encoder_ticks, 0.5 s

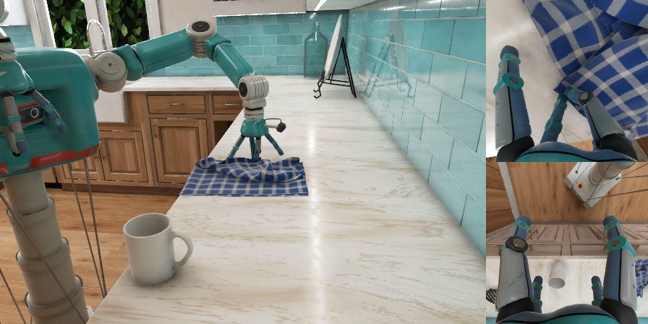R joints 106 28 -69 84 107 -97 -10, 418 1 233, 0 0 -100, 0 100 0, 126, tips 0 -73 123, 72 0 123, 0 72 123, -72 0 123. L joints 31 107 -57 101 -77 62 -15, 319 597 18, -1 0 -100, 95 -33 -1, 0, tips 0 5 125, 86 0 117, 0 -7 128, -85 0 117. Torso joints 477. Camera 1141 -23 401, -77 53 -36, 58 81 -3
3256,2362,1258,2999,3265,941,1934,126,0,-73,123,72,0,123,0,72,123,-72,0,123,2406,3266,1399,3194,1177,2753,1874,0,0,5,125,86,0,117,0,-7,128,-85,0,117,477

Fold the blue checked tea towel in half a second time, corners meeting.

3256,2362,1258,2999,3265,941,1934,126,0,-73,123,72,0,123,0,72,123,-72,0,123,2416,3308,1414,3219,1210,2776,1847,0,0,-21,105,80,0,120,0,37,94,-80,0,120,477
